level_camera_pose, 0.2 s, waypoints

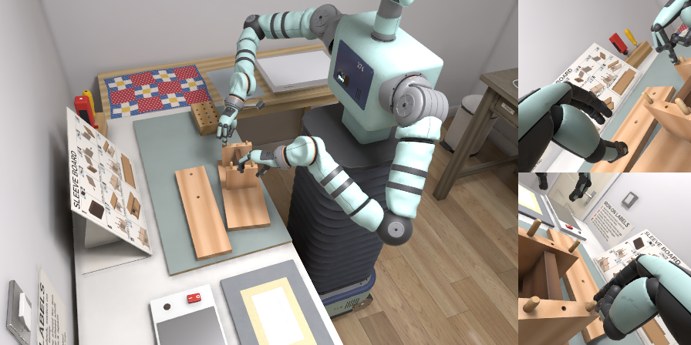R -69 871 1015, -8 94 -33, -48 -33 -81, 0, tips 18 37 68, 14 45 106, 5 36 63. L 16 825 839, -33 93 15, 93 35 -12, 36, tips 13 -15 105, 18 -64 106, 4 -64 105. Base. Camera 1867, 3 70 71, 100 -5 0
R483718504492594467452467419000t500500500i500500500m500500500 L504706460467593515593535488036t500500500i500500500m500500500 B500500500

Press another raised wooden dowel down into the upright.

R484715504492594467452467419000i501496499 L505706460467593515593535488037t500501500m500499500
